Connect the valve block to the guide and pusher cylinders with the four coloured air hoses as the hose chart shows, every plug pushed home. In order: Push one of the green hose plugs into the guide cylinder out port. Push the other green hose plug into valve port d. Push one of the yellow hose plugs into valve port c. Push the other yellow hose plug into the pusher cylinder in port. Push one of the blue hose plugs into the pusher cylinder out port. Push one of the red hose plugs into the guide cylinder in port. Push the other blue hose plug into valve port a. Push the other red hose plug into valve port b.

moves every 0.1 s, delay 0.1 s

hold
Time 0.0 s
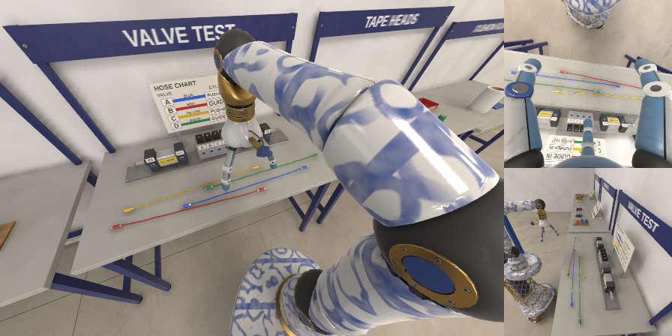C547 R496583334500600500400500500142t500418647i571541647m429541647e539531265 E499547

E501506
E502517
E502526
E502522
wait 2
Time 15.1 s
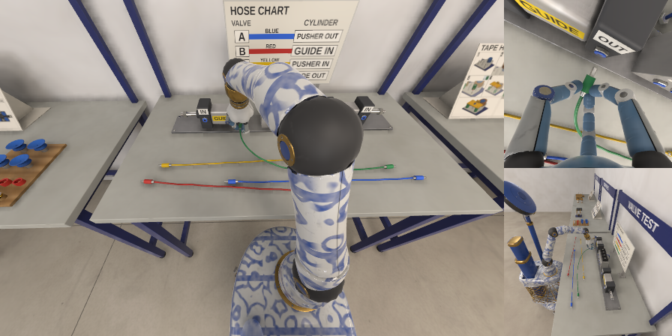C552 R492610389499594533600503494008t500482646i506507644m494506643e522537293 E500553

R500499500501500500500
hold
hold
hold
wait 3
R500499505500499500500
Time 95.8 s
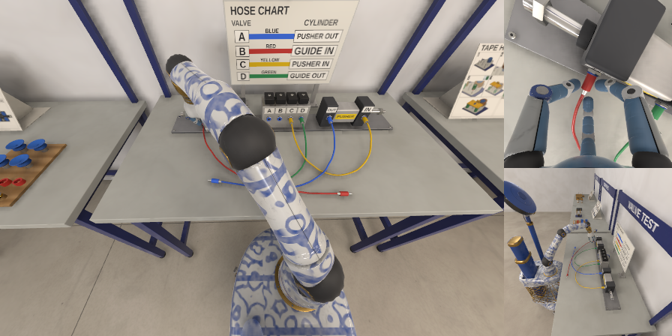C552 R454608395498594535600503497028t500478647i519511646m481511646e500551305 E500553

R503469481500495500500t500493500i507504500m493504500
R505474475500491500500
R507488472500485500500
R507499471499481500500
R508502471499480500500
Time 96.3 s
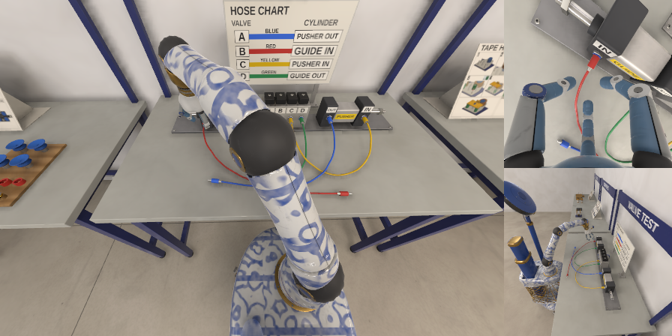C552 R456598383492594534599503514044t500470647i526515646m474515646e510541294 E500553

R508502472499481500500
R509502472499481500500
R509501472499481500500
R508500472500480500500
R508500472500480500500
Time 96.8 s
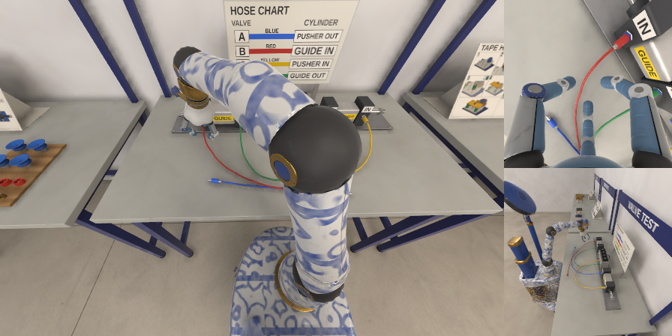C552 R460599368481594529588503548045t500470647i526515646m474515646e522534283 E500553

R508500472499481500500
R509499472499481500500
R508500472499480500500
R508501472499480500500
R508503473499481500500
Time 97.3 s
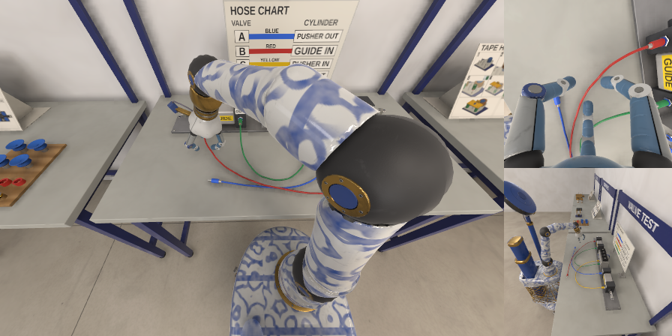C552 R463599353471594520564503577045t500470647i526515646m474515646e532530274 E500553

R508505472499481500500
R508508472499480500500
R507510473499481499500
R507510475499482499500
R506509479499485500500
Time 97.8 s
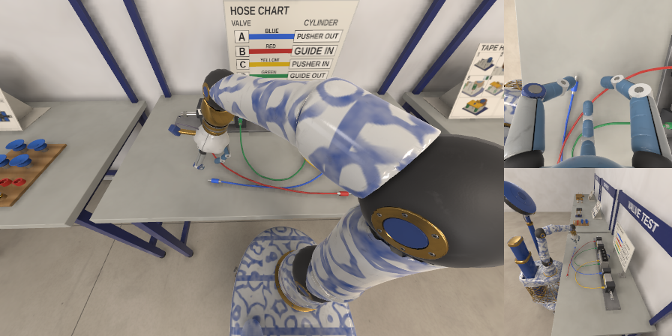C552 R467602339467594510537503593045t500470647i526515646m474515646e537530268 E500553

R505507485499489500500
R503504491499494500500
hold
hold
hold
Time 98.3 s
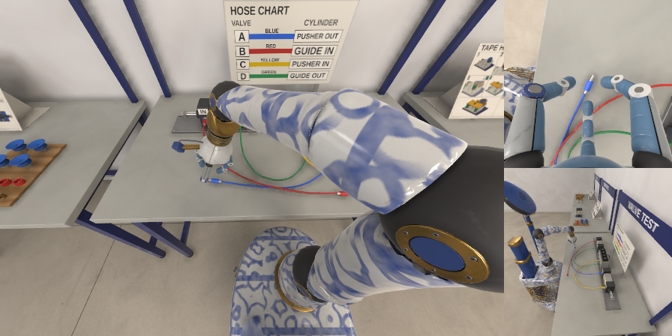C552 R469605332465594503520504598045t500470647i526515646m474515646e539530266 E500553

hold
R500500500
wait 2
R502507502t500505500i497498500m504498500
R504515505
R506523508i497498500
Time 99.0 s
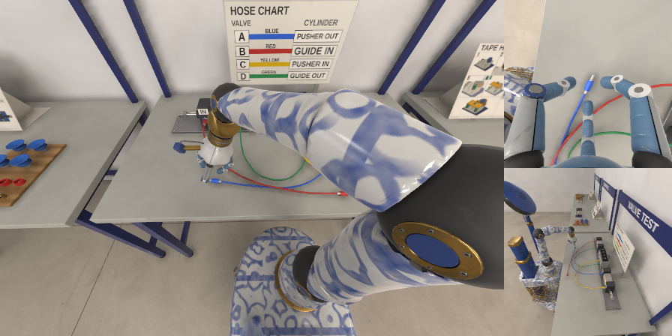C552 R470608333466594503520504598039t500474647i524514646m476514646e539530267 E500553

R507527510t500502499i497498499m502498499
R506526508t500509497i489494496m511494496
R505521505t500502500i499499500m501499500
R503516503t500506498i493496497m508496497
R502514501t500495502i504502503m496502503
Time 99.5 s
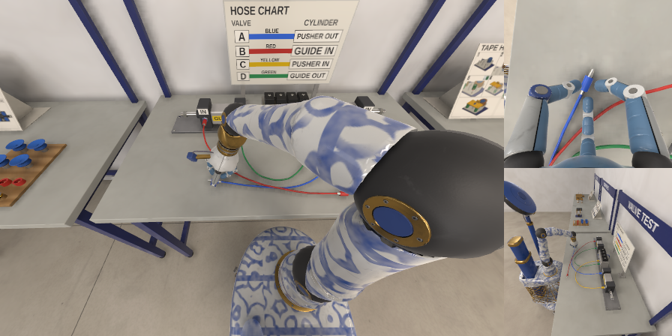C552 R473621336466594503520504598026t500479645i518511645m482510645e535530271 E500553

R500512500i503502502m496502502
R500510500
R499508500m493504503
Rt500505500i496498500m497501504
hold
